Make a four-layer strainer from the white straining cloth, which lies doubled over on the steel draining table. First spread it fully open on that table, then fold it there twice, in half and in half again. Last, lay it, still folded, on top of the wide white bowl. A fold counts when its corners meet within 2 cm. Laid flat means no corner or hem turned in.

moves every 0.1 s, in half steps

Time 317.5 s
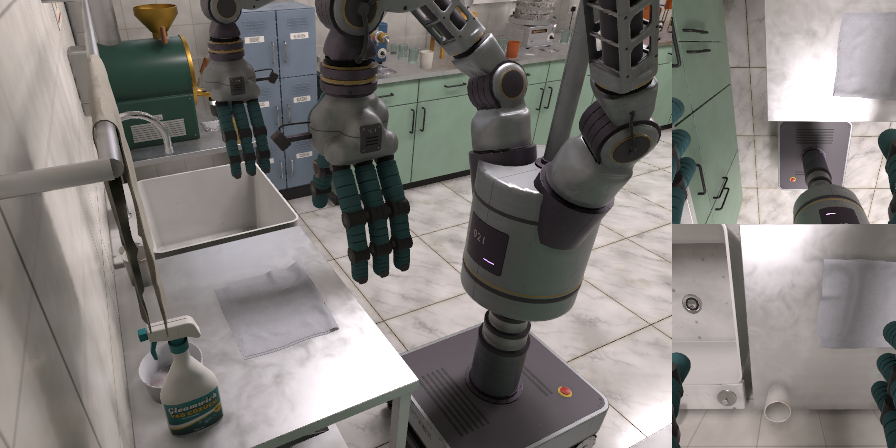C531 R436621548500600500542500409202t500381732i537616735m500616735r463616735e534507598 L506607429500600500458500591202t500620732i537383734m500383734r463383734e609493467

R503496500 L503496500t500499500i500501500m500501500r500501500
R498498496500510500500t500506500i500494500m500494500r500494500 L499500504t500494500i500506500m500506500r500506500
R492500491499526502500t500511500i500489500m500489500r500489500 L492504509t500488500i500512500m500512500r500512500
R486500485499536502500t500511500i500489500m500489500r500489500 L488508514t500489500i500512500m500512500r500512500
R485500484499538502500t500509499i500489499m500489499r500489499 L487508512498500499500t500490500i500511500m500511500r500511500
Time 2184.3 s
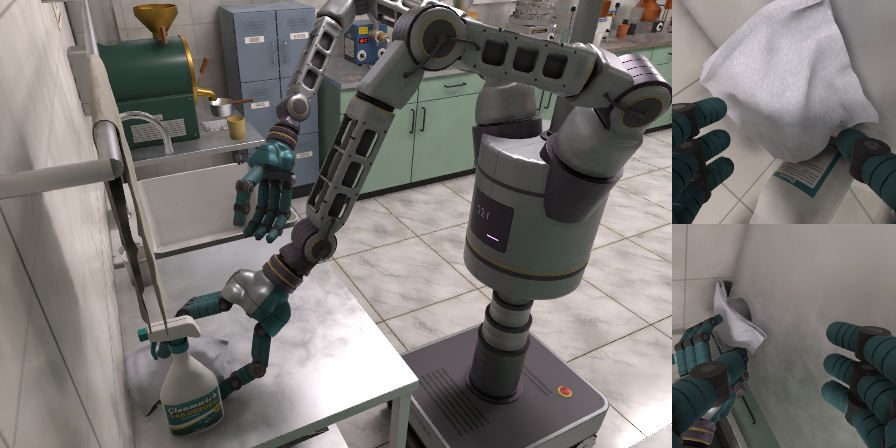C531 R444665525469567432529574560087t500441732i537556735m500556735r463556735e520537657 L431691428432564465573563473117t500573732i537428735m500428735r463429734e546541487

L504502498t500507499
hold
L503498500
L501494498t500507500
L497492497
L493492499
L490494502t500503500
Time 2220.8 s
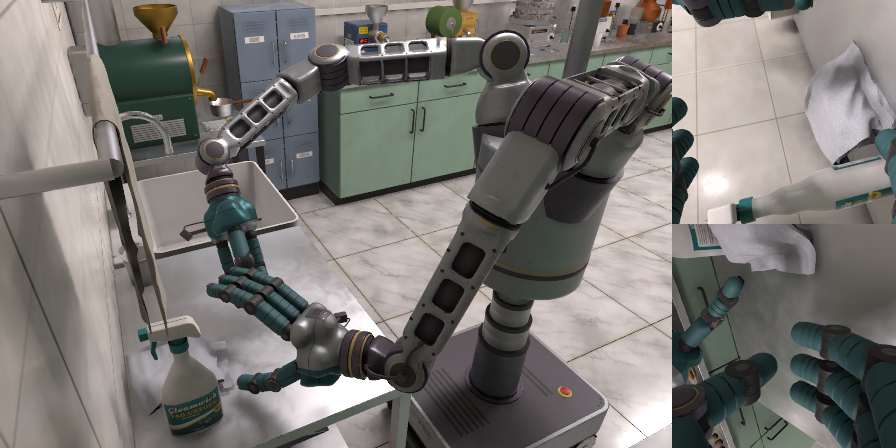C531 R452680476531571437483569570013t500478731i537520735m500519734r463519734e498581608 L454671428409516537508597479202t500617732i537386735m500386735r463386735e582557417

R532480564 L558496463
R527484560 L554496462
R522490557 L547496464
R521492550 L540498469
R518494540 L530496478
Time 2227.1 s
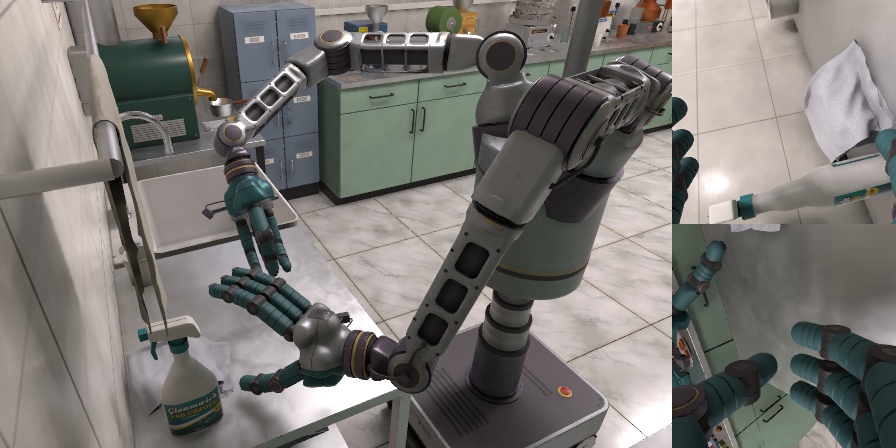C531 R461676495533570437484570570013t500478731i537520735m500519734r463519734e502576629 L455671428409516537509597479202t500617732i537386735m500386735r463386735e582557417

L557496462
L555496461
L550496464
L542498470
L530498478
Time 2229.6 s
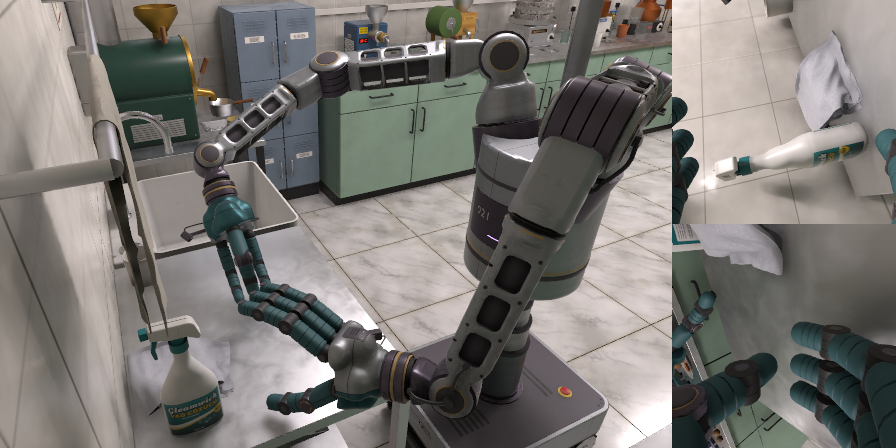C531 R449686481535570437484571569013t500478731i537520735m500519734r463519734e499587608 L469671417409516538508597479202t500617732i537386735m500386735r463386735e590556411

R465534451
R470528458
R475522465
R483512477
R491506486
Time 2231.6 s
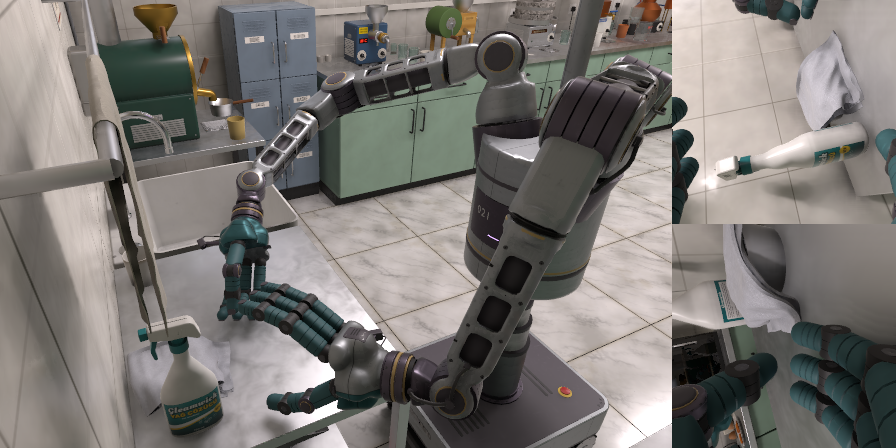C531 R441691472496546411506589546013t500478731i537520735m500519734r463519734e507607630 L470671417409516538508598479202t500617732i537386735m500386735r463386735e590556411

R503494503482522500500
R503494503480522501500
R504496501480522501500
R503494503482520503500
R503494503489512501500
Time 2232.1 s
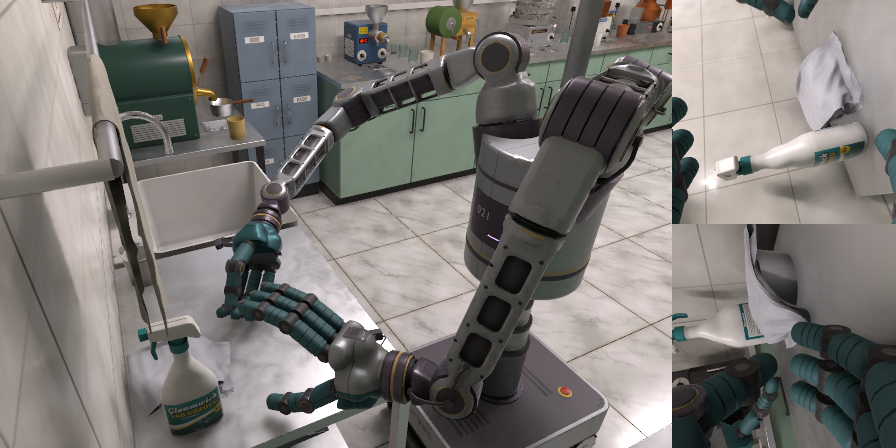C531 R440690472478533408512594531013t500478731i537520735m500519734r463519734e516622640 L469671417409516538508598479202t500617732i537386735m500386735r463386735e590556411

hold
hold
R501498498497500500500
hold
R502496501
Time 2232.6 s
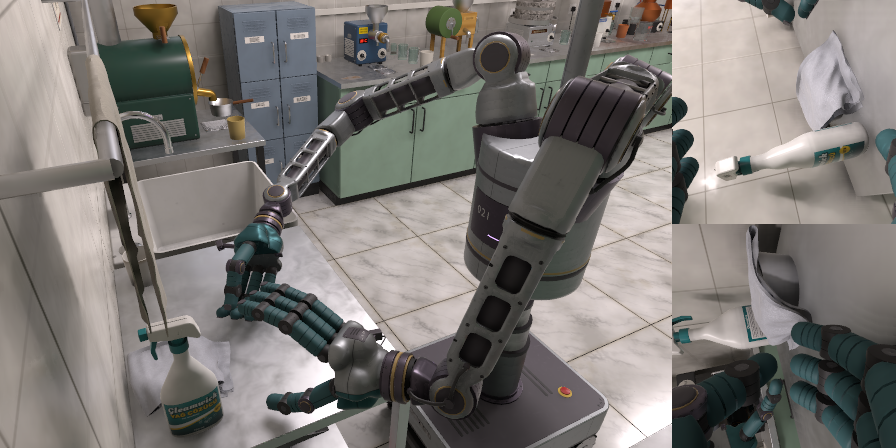C531 R440690472477531408513595529013t500478731i537520735m500519734r463519734e518625641 L469671417409516538508597479202t500617732i537386735m500386735r463386735e590556411

L502496501
hold
R503498500
hold
R503496500
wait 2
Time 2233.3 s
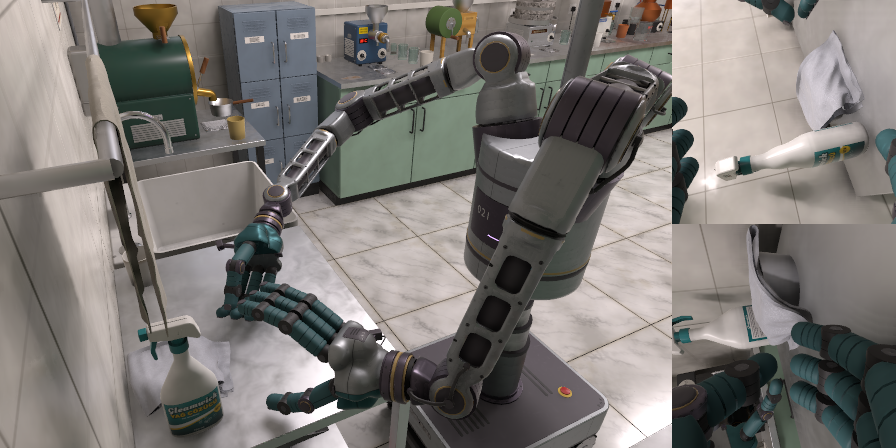C531 R440690472478531408513595529013t500478731i537520735m500519734r463519734e519626641 L469671417409516538508597479202t500617732i537386735m500386735r463386735e590556411

hold
R510496501
R519498503
R520498504
R520496504
R520496504
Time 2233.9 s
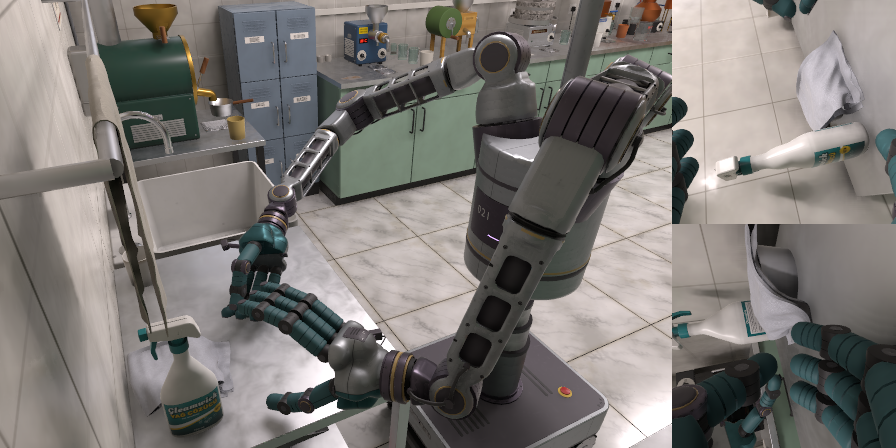C531 R444690473477531408513595529013t500478731i537520735m500519734r463519734e519625643 L469671417409516538508597479202t500617732i537386735m500386735r463386735e590556411

R520498504
R517498504
R519496503
R514496502
hold
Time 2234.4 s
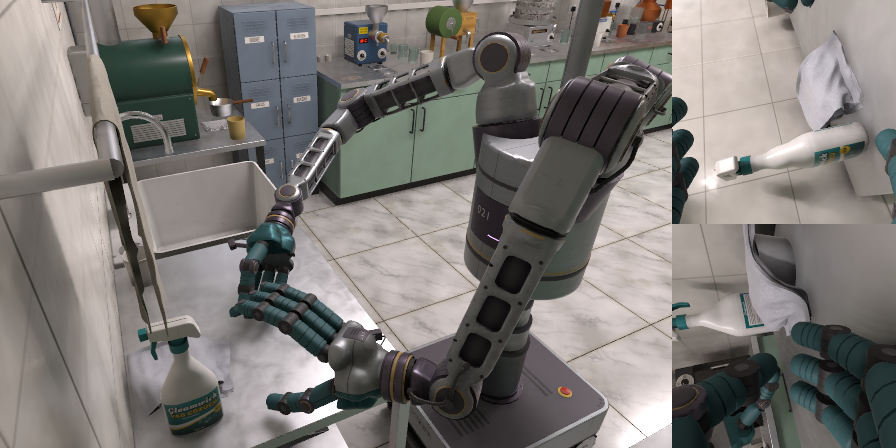C531 R448690473477531408513595529013t500478731i537520735m500519734r463519734e520625645 L469671417409516538508598479202t500617732i537386735m500386735r463386735e590556411

hold
hold
R508496499 L490496515
R514496499 L476496527
R516496500 L460498542
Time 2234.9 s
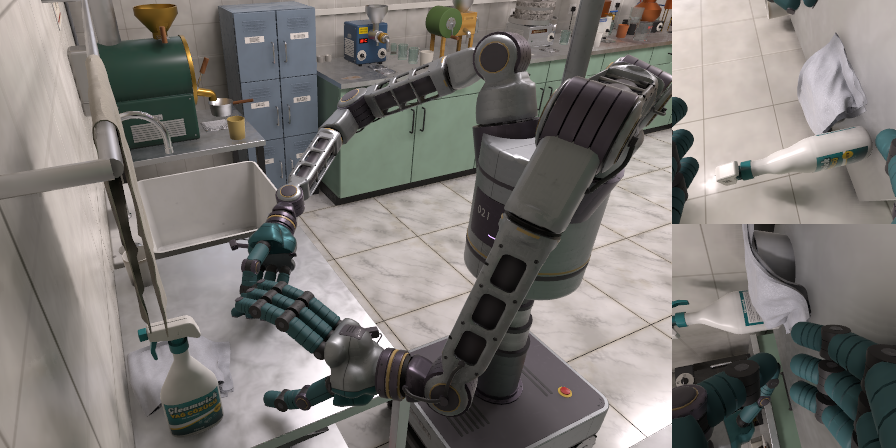C531 R449690473478531408513595529013t500478731i537520735m500519734r463519734e520625645 L467671419409515538508598479202t500617732i537386735m500386735r463386735e589556412

R513496501 L454498550
R514496502 L451500553
R516496500 L454500547
R517496499 L462502538
R517498499 L469504529
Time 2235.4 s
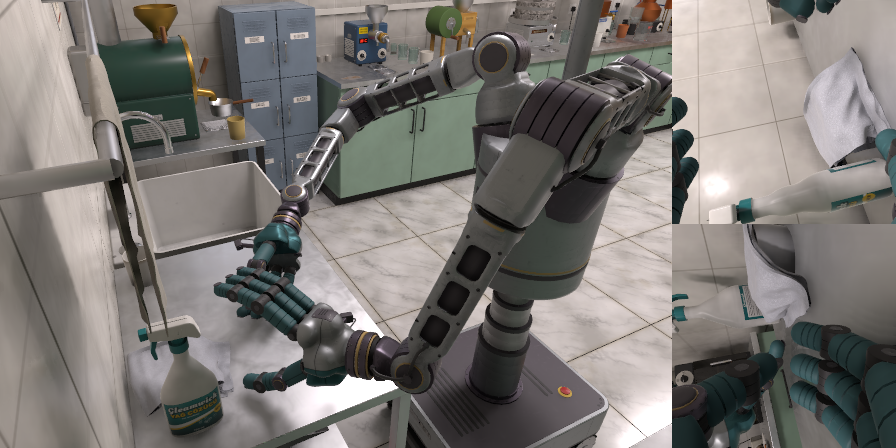C531 R453690473477531408513595529013t500478731i537520735m500519734r463519734e521624646 L455672431409516538508598479202t500617732i537386735m500386735r463386735e582558417

R516498500 L474506520
R516496500 L480506511
R516494500 L488504505
R516496500 L492502501
R514496499 L494500498
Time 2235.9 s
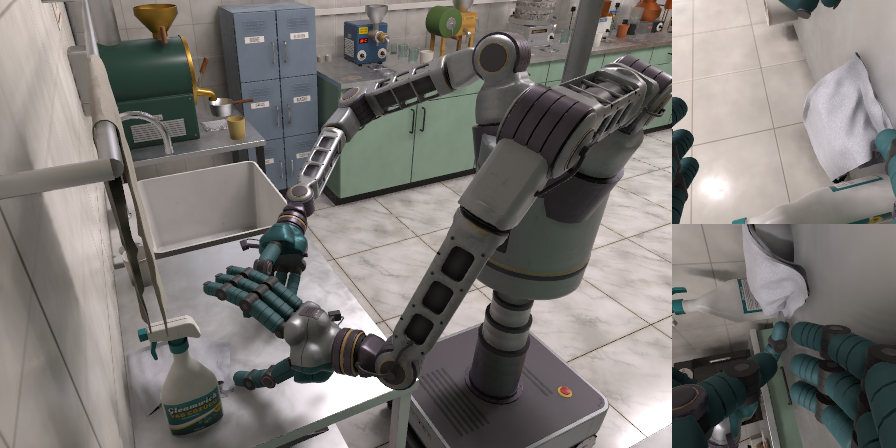C531 R456690473477531408513595529013t500478731i537520735m500519734r463519734e521624648 L449674434409516538508598479202t500617732i537386735m500386735r463386735e579561419

R514496499 L497498497
R511496499 L498498496
L497496495
L497496495
L495496496
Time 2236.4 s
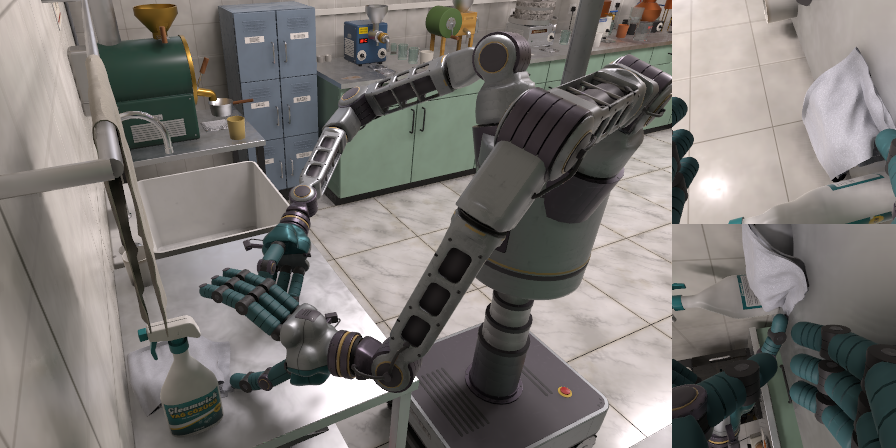C531 R458690472477531408513595529013t500478731i537520735m500519734r463519734e521624648 L448675433409516538508598479202t500617732i537386735m500386735r463386735e578562420

L497496497
L497496497
L497496497
L497496497
hold
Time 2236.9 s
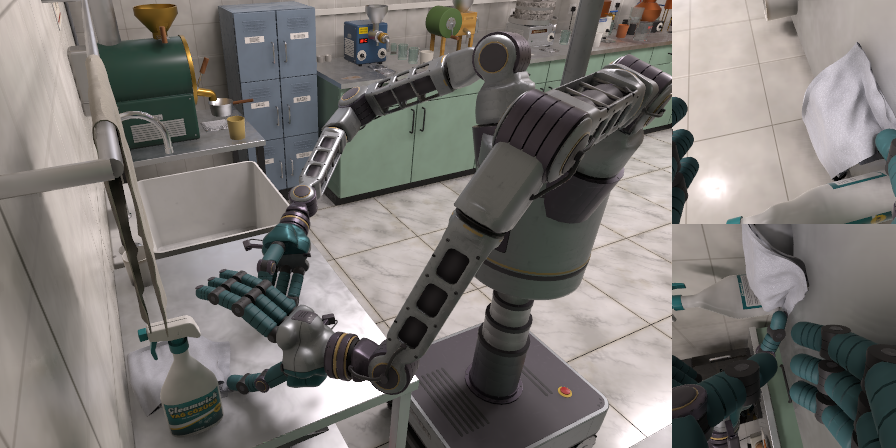C531 R458690472478531408513595529013t500478731i537520735m500519734r463519734e521624648 L446675432409516538508598479202t500617732i537386735m500386735r463386735e578563420

L501496498
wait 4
L500496500
L498494499
L498494499
L498496499
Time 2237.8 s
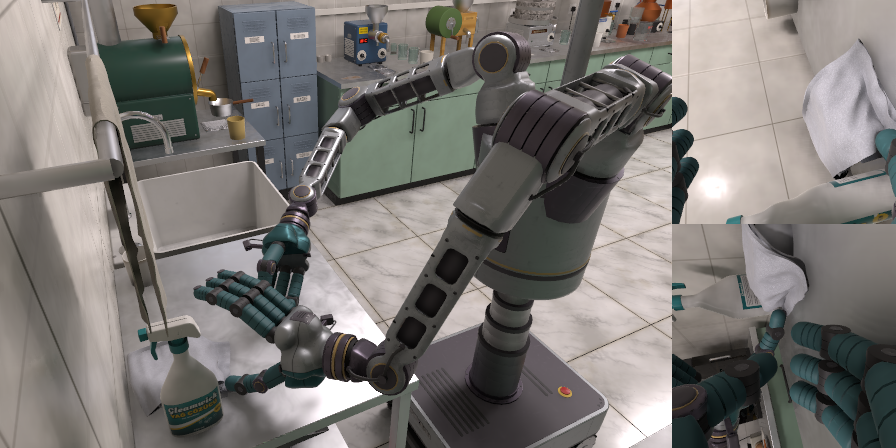C531 R458690472478531408513595529013t500478731i537520735m500519734r463519734e521624648 L445674431409516538508597479202t500617732i537386735m500386735r463386735e578563420

L498496499
L498496499
hold
hold
L503496500
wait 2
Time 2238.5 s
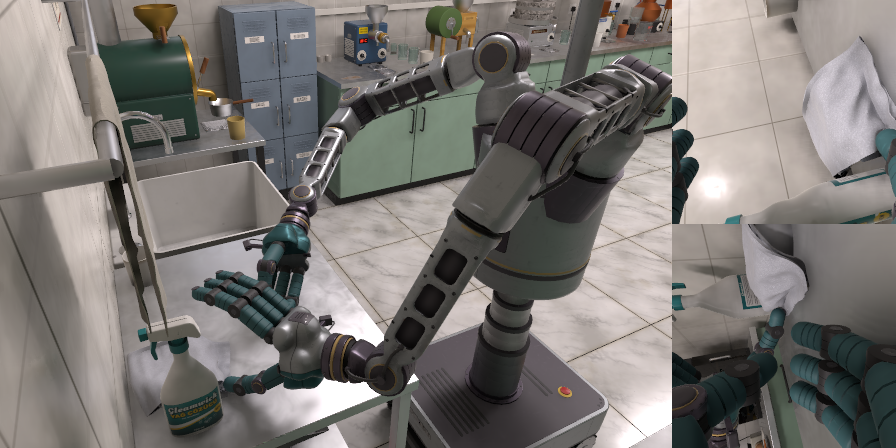C531 R458690472478531408513595529013t500478731i537520735m500519734r463519734e521624648 L445674431409516538508597479202t500617732i537386735m500386735r463386735e578564420

hold
hold
L503496500
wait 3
L502494501
L503492503
L502490504
L500492503
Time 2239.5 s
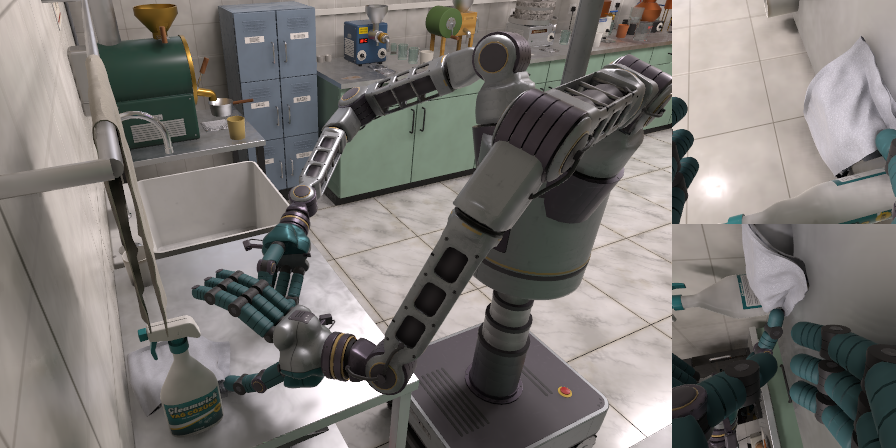C531 R458690472478531408513595529013t500478731i537520735m500519734r463519734e521624648 L445673431409516538508597479202t500617732i537386735m500386735r463386735e578563420

L496494502
L496496499
L496496499
L497496497
L497496497
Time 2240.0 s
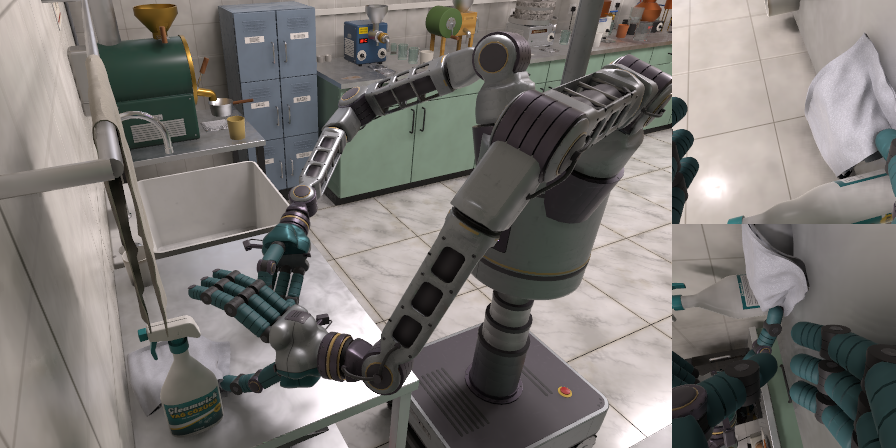C531 R458690472478531408513595529013t500478731i537520735m500519734r463519734e521624648 L443673431409516538508598479202t500617732i537386735m500386735r463386735e577563421

L497496497
L496496499
L496496499
hold
hold
hold
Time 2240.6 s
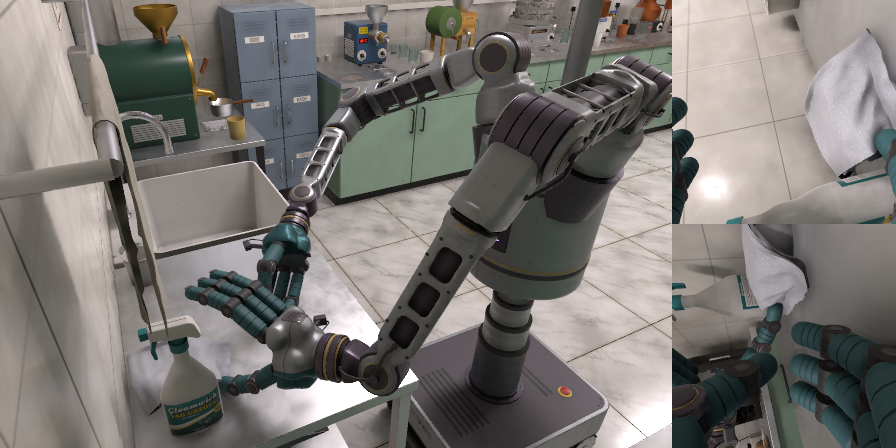C531 R458690472478531408513595529013t500478731i537520735m500519734r463519734e521624648 L442673430409516538508597479202t500617732i537386735m500386735r463386735e577564421

L500496500
L498496499
L498496499
hold
hold
L504494498
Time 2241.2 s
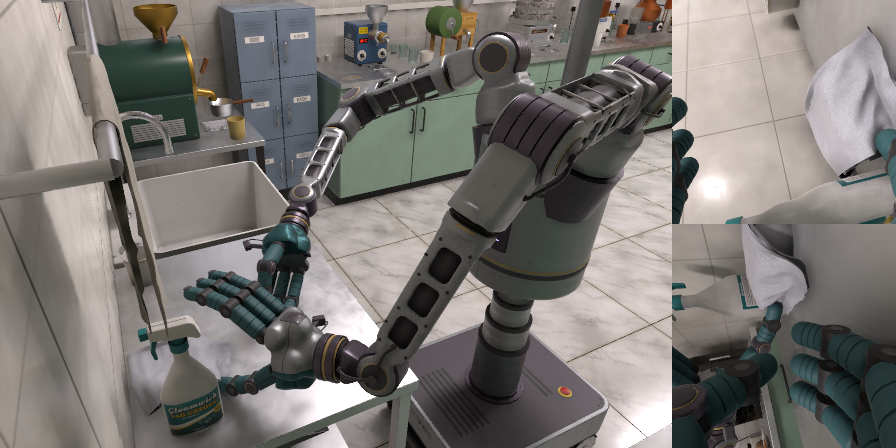C531 R458690472478531408513595529013t500478731i537520735m500519734r463519734e521624648 L441673430409516538508597479202t500617732i537386735m500386735r463386735e577564421

L507494498
L510492498
L513492501
L514492499
L517494499
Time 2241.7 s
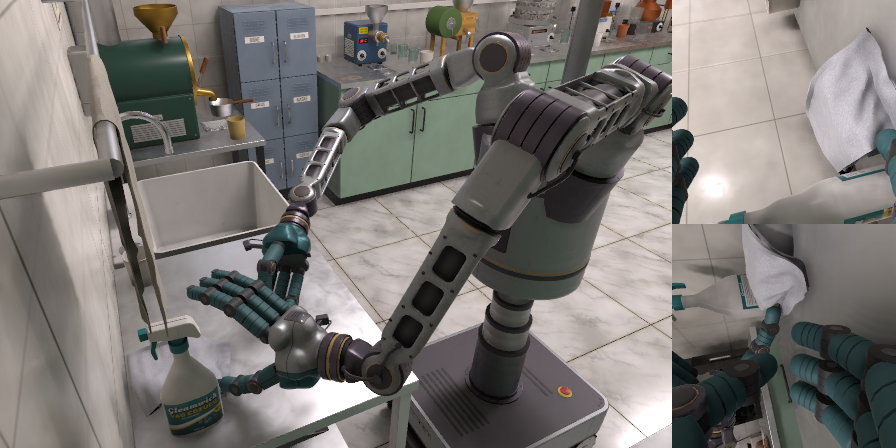C531 R458690472478531408513595529013t500478731i537520735m500519734r463519734e521624648 L444672429409516537508597479202t500617732i537386735m500386735r463386735e578563420

L520492496
L524492494
L532492491
L542492486
L551492481
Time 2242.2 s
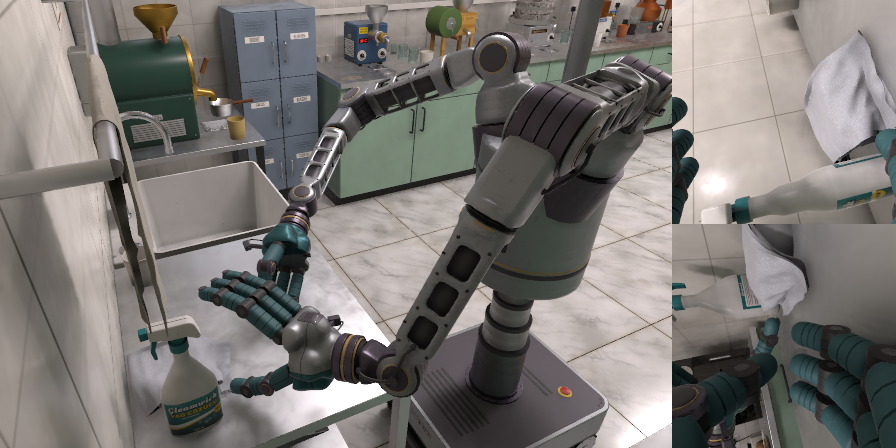C531 R458690472478531408513595529013t500478731i537520735m500519734r463519734e521624648 L451671427409516537509597479202t500617732i537386735m500386735r463386735e581559418

L556492475
L559492472
L560496470e519502484
L557498470
L545496476
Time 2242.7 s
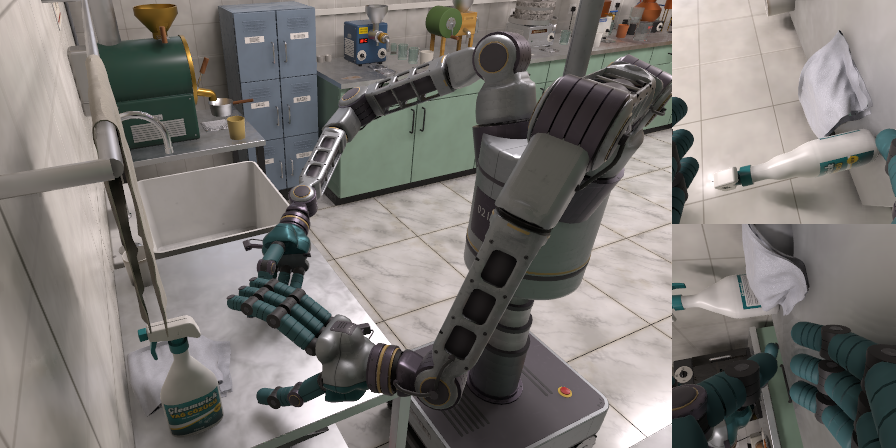C531 R458690472478531408513595529013t500478731i537520735m500519734r463519734e522624648 L465671419408516537509597479202t500617732i537386735m500386735r463386735e588556413

L534498482
L518496492
L507496498
hold
hold
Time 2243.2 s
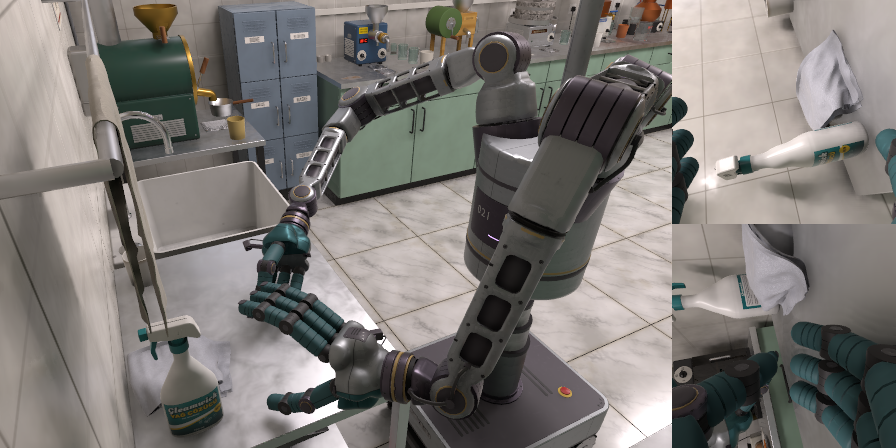C531 R458690472478531408513595529013t500478731i537520735m500519734r463519734e521624648 L470671417409516538508597479202t500617732i537386735m500386735r463386735e590555411

L487496512
L472496526
L454498537
L449500538
L444500537
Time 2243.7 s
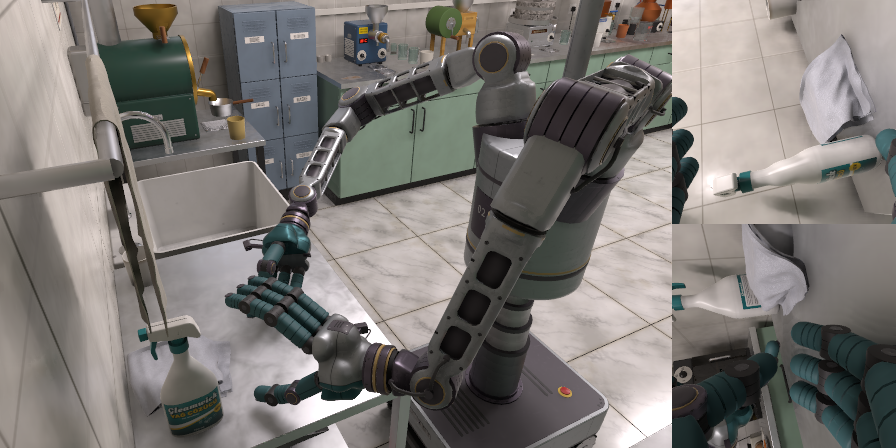C531 R458690472478531408513595529013t500478731i537520735m500519734r463519734e521624648 L461671423409515538508598480202t500617732i537386735m500386735r463386735e585557414

L444498531
L446500525
L452500519
L461500514
L469500508
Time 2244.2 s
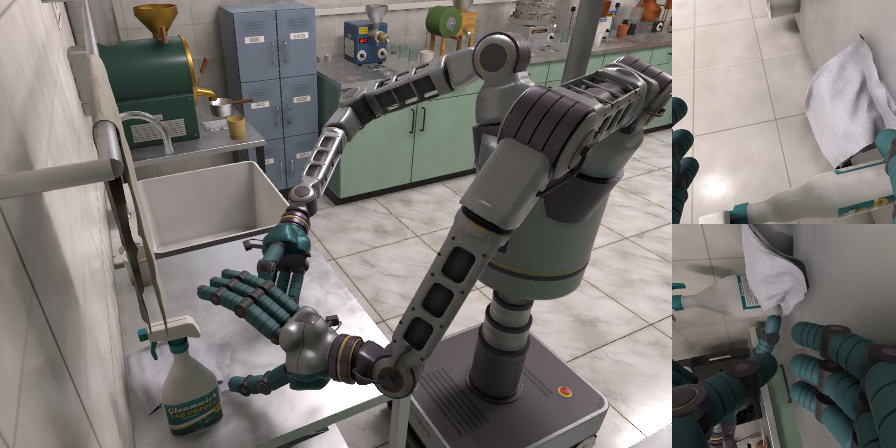C531 R458690472478531408513595529013t500478731i537520735m500519734r463519734e521624648 L447672429409515539508598480202t500617732i537386735m500386735r463386735e579562419

L478500504
L483500501
L490500499
L494500498
L494498498
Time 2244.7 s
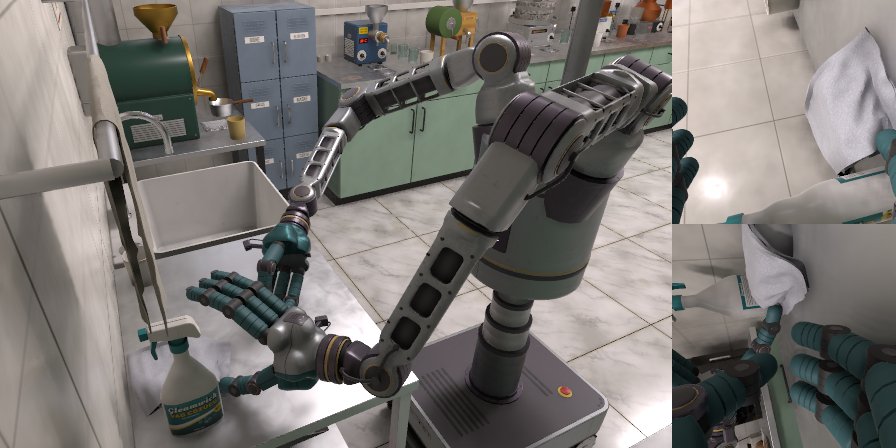C531 R458690472478531408513595529013t500478731i537520735m500519734r463519734e521624648 L443673429409516538508598479202t500617732i537386735m500386735r463386735e577564421

L493496496
L493496496
L495496496
L495496496
L495496496
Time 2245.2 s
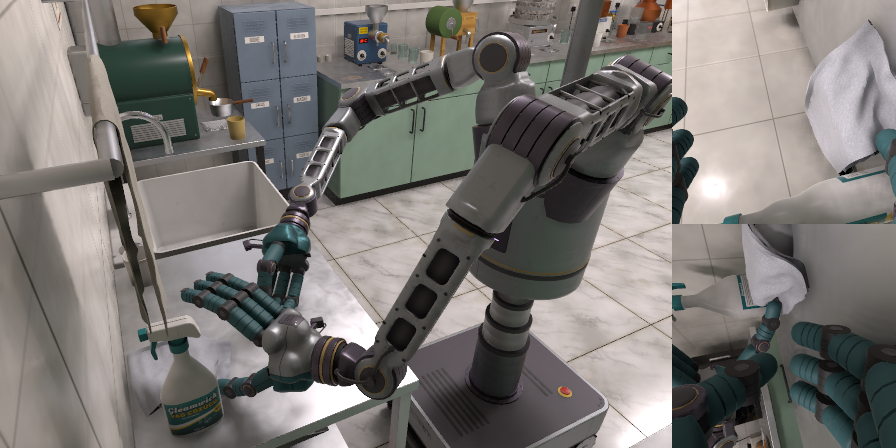C531 R458690472478531408513595529013t500478731i537520735m500519734r463519734e521624648 L440673428409516538508598479202t500617732i537386735m500386735r463386735e576565422

L497496497
L500496500
hold
hold
hold
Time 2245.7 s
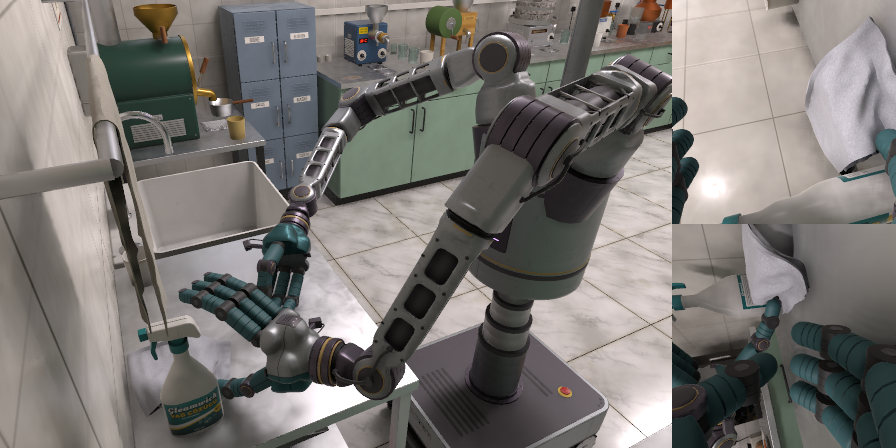C531 R458690472478531408513595529013t500478731i537520735m500519734r463519734e521624648 L440673428409516538508597479202t500617732i537386735m500386735r463386735e576566422

L504496501
L507494501
L510492501
L510492501
L513492501
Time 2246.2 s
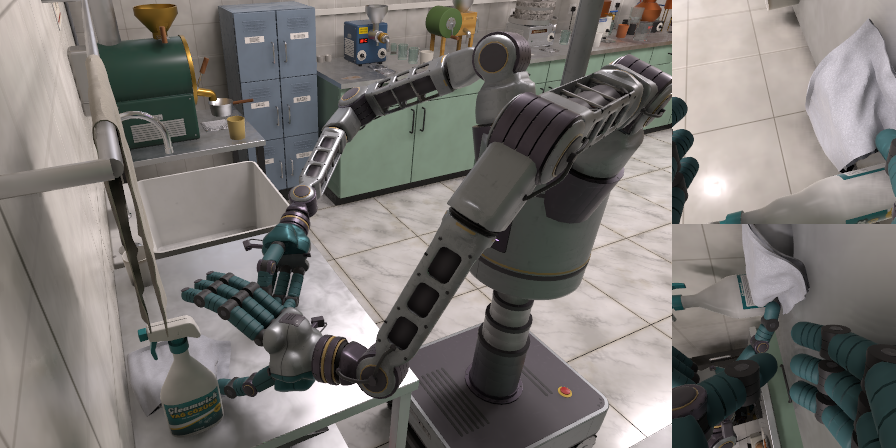C531 R458690472478531408513595529013t500478731i537520735m500519734r463519734e521624648 L441673428409516538508597479202t500617732i537386735m500386735r463386735e576564421

L516492500
L518492500
L520494501
L525494498
L532492493
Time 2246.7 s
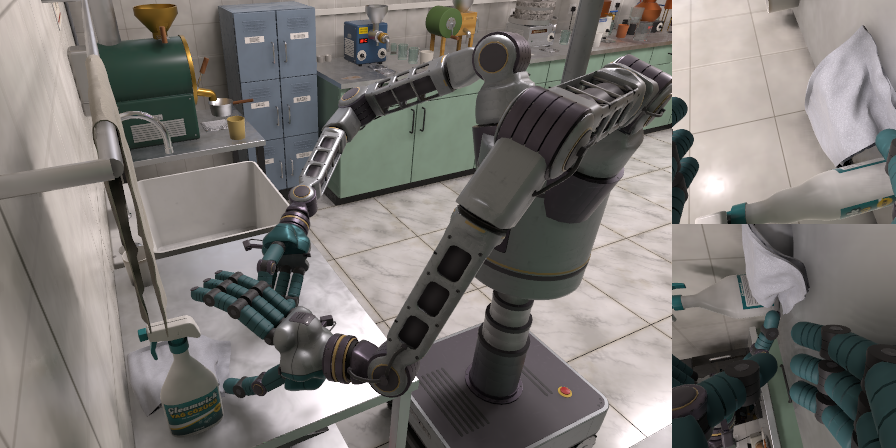C531 R458690472478531408513595529013t500478731i537520735m500519734r463519734e521624648 L446672428408516537508597479202t500617732i537386735m500386735r463386735e578562420

L543490487
L554492483
L562494477
L563494473
L562496472
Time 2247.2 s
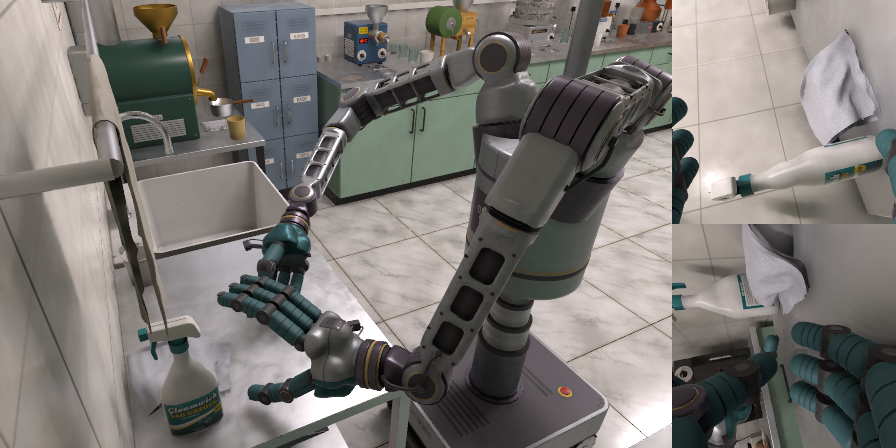C531 R458690472478531408513595529013t500478731i537520735m500519734r463519734e522624648 L461671422408516537509597479202t500617732i537386735m500386735r463386735e585557415

L557496470
L545496476
L534498482
L519498493
L507496498
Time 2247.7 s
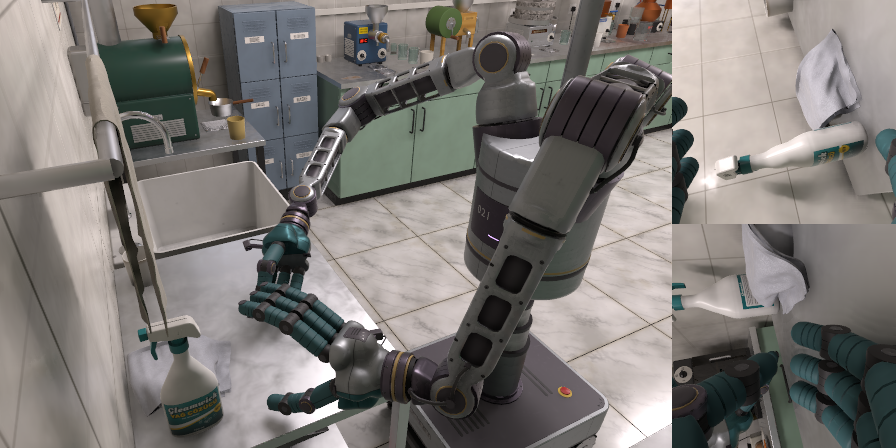C531 R458690472478531408513595529013t500478731i537520735m500519734r463519734e521624648 L470671417409516538508597479202t500617732i537386735m500386735r463386735e590555411

hold
hold
hold
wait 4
R499496492507496498500 L488496516
R496496483513490498500 L475496529
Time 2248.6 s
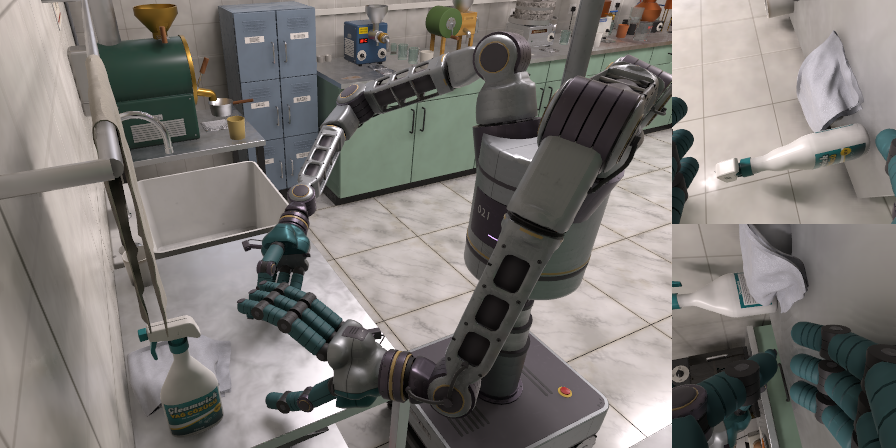C531 R458690471480533408513594531013t500478731i537520735m500519734r463519734e520622647 L468671419409515538508598479202t500617732i537386735m500386735r463386735e590556411

R493494478514488496500 L459498538
R491496479514488496500 L455500540
R494494479517488496500e452428442 L455498540
R493492478517488496500e456426441 L456496536
R494494479517488496500e459430435 L457496529
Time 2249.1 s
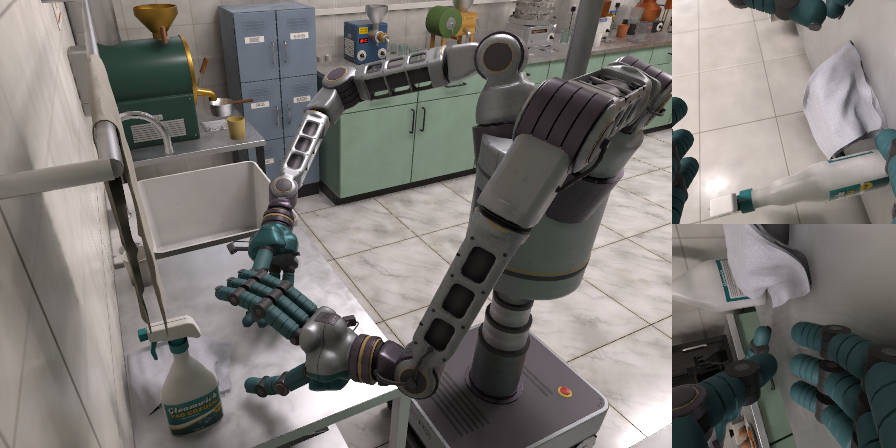C531 R456690465492545411512589544013t500478731i537520735m500519734r463519734e508605635 L456671428409515538508598479202t500617732i537386735m500386735r463386735e583558416

R494494479515488497500e466438436 L461500524
R493496478517490499500e468440430 L465500520
R494494476517490499500 L471498512
R496494478517488496500 L478500504
R496494478517488496500 L485502503
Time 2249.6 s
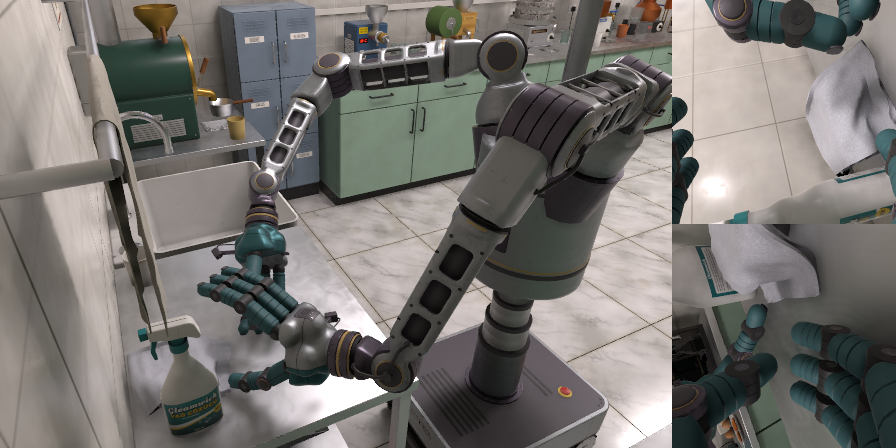C531 R455690459503556417510582556013t500478731i537520735m500519734r463519734e501591620 L447672431409516538508598479202t500617732i537386735m500386735r463386735e579561419

R494494476515488497500 L489502501
R494494476517490499500 L492502501
R496496478517490499500 L494502500
R496494478515490497500 L497502500
R496496478515488497500 L500502500
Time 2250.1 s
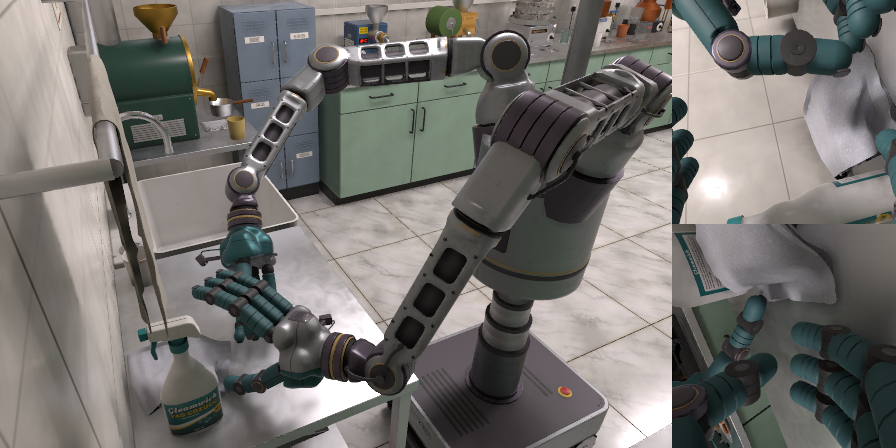C531 R453690453513566426506574567013t500478731i537520735m500519734r463519734e498582603 L445674431409516538508597479202t500617732i537386735m500386735r463386735e578563420

R493496475514490499500 L502502501
R489500464510494501500 L502502501
R487508454 L502502501
R488514450 L502500501
R487512454
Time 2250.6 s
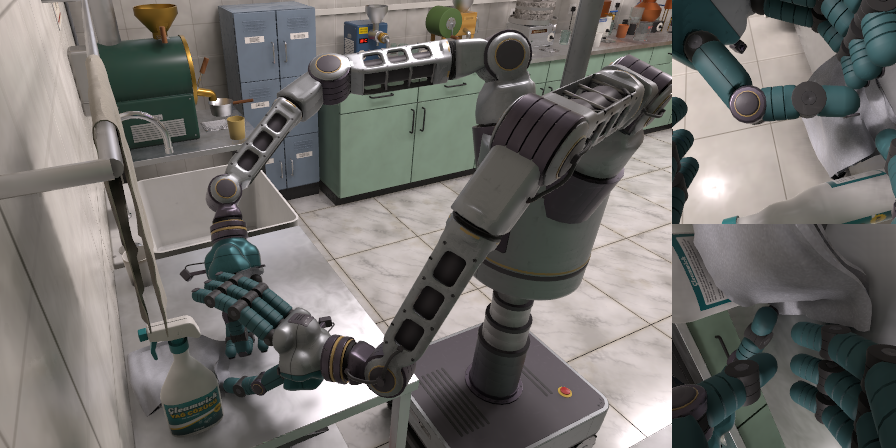C531 R450693443518570431503570572013t500478731i537520735m500519734r463519734e499584584 L445675431409516538508598479201t500616732i537386735m500386735r463386735e577564420

R489508464 L503498503
R490508472
R493506481
R493506486 Lt500501500
R494504492
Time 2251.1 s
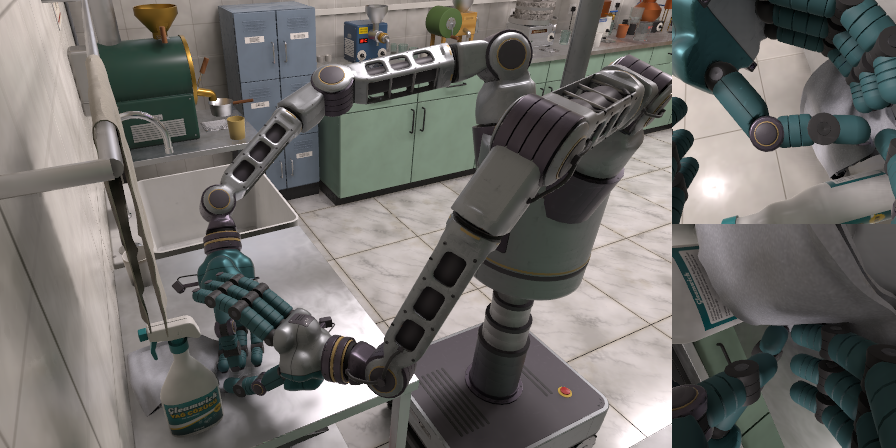C531 R447696436517570431503570572013t500478731i537520735m500519734r463519734e501589574 L445676431409516538508597479201t500616732i537386735m500386735r463386735e577564420

R495502496
R496502499
R500502500 Lt500502499
R502502501
R503502503
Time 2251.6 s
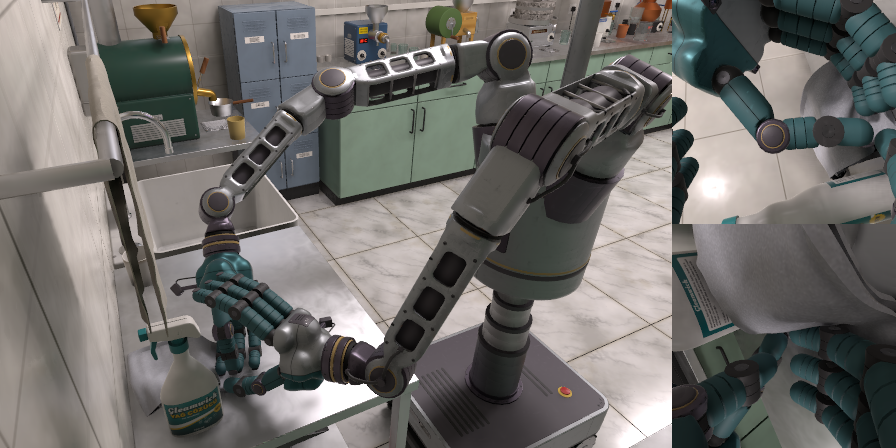C531 R446697435516570431503570572013t500478731i537518734m500519734r463519734e501590572 L445676431409516538508597479201t500616732i537386735m500386735r463386735e577564420

R503502503 Lt500502499
R502502501
Ri500503501
Lt500502499
R504500501i500505501
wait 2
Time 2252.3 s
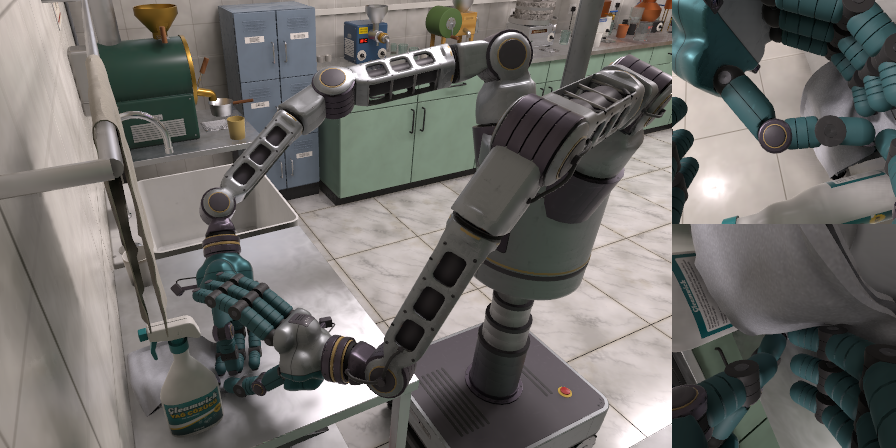C531 R446697435516571431503569572013t500478731i537517734m500519734r463519734e501590572 L445676431409516538508597479201t500616732i537386735m500386735r463386735e577565420

Ri500506502
Ri500507502
Lt500503499
Ri500508502
Ri500508503
hold
Ri500508503
hold
Lt500502500
hold
hold
hold
Ri500508502 Lt500503499
hold
hold
R503502503
Lt500503498
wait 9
Ri500509502
hold
hold
Lt500503500
hold
hold
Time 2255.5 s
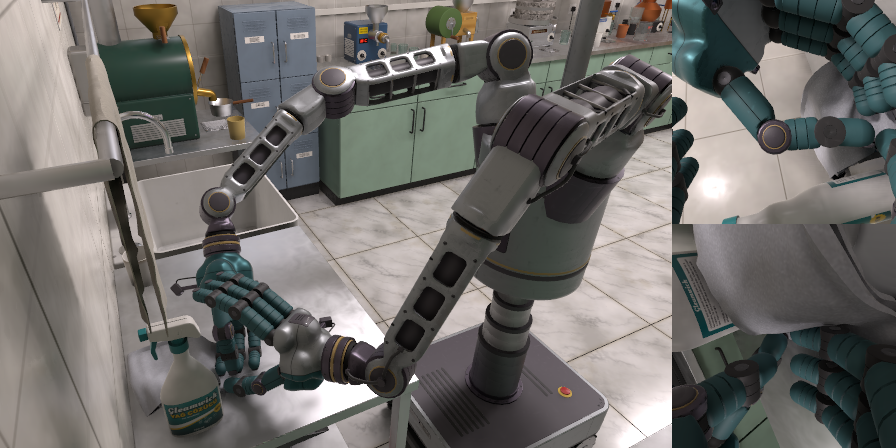C531 R446697435516571431502569572013t500478731i537519735m500519734r463519734e501590572 L445675431409515538508598479202t500617732i537386735m500386735r463386735e577565420

Lt500503499
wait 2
L499498502t500503498
L497498500
L497498500
Ri500508502 L497496500
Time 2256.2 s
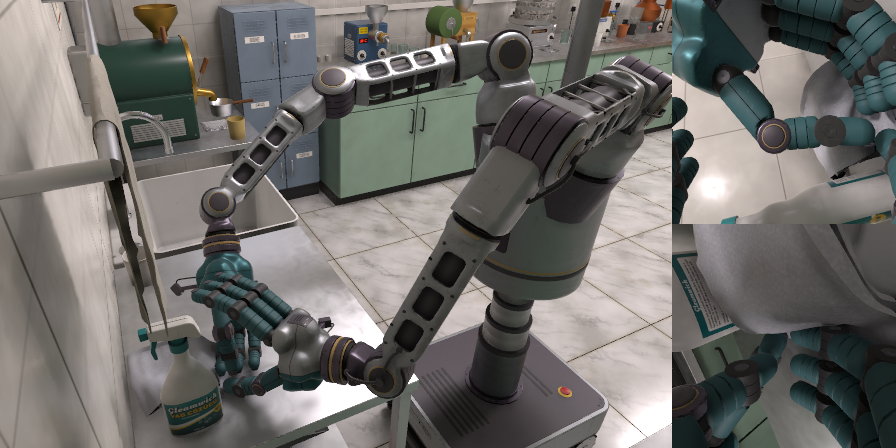C531 R446697435516571431502569572013t500478731i537519735m500519734r463519734e501590572 L444676431409516538508598479201t500616732i537386735m500386735r463386735e577565420

L497496500
L496496499
L496498499
L497498500
L497498500
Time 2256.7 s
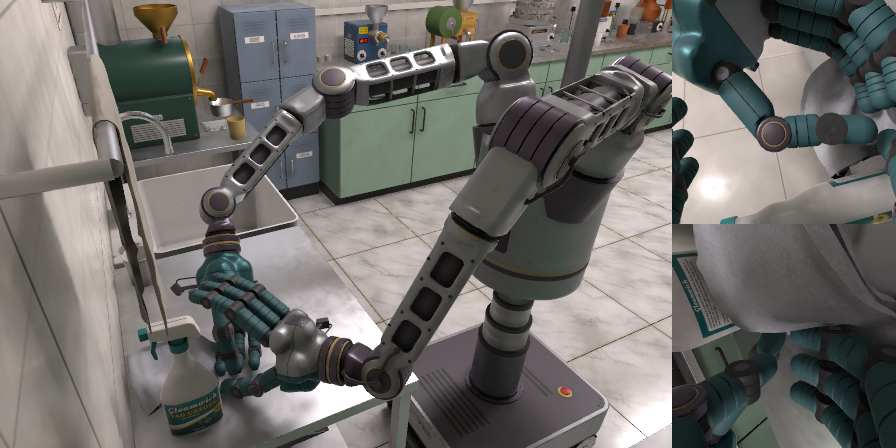C531 R446697435516571431502569572013t500478731i537519735m500519734r463519734e501590572 L443675430409516538508597479202t500617732i537386735m500386735r463386735e577565421

L497496500
L496496499
L496496499
hold
hold
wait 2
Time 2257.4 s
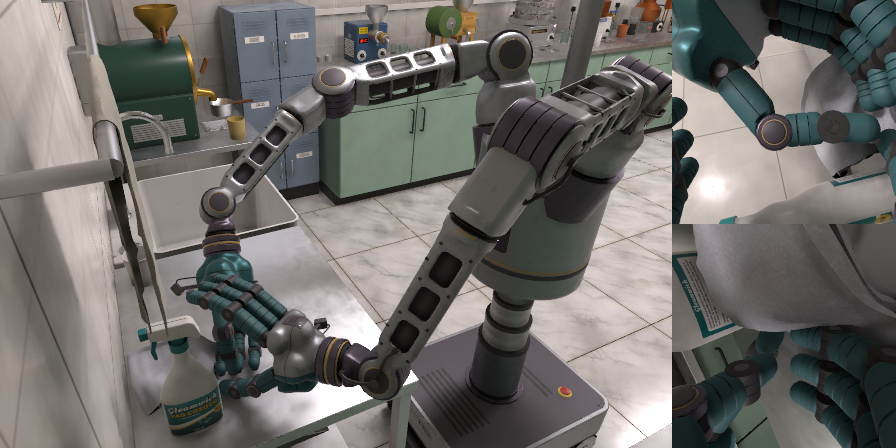C531 R446697435516571431502569572013t500478731i537519735m500519734r463519734e501590572 L442675430409516538508598480202t500617732i537386735m500386735r463386735e577566421

hold
Lt500502500
hold
hold
Lt500501499
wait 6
Lt500501500
hold
hold
R503500503
R503498503
R503496503
R503494503i500507502
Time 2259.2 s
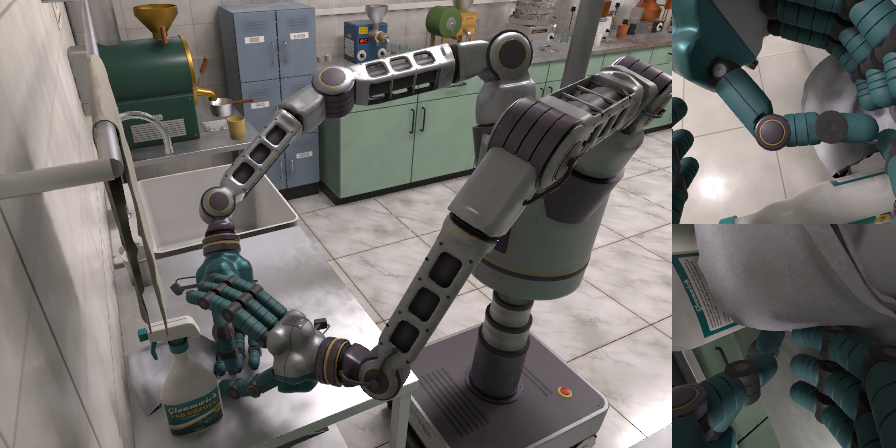C531 R446696435516571431502569572013t500478731i537521735m500519734r463519734e501590572 L442675430409516538508598479202t500617732i537386735m500386735r463386735e577566421

R505492504i500506502
R505492504
R505490507i500503501
R505488507i500501500
R506488511
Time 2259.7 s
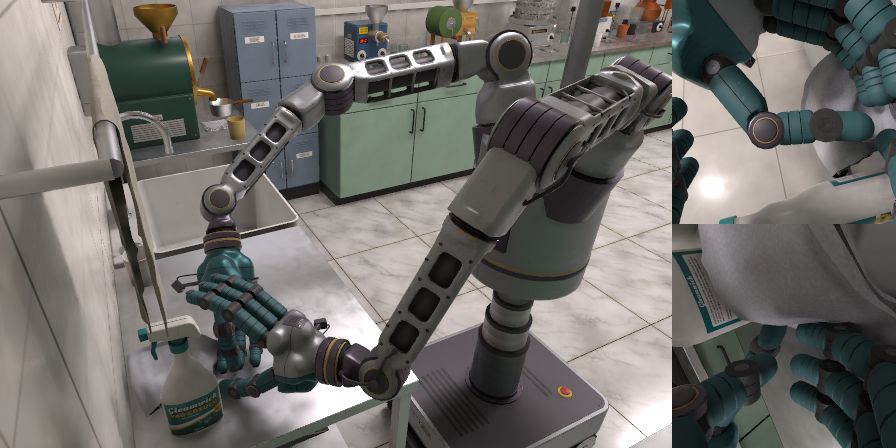C531 R447695436516570431503570572013t500478731i537525736m500519734r463519734e501588574 L442675430409516538508598479202t500616732i537386735m500386735r463386735e577566421

R511488515i500496499e498510511
R511488520i500495498e497506519
R515486526
R515484534
R516484546i500499500
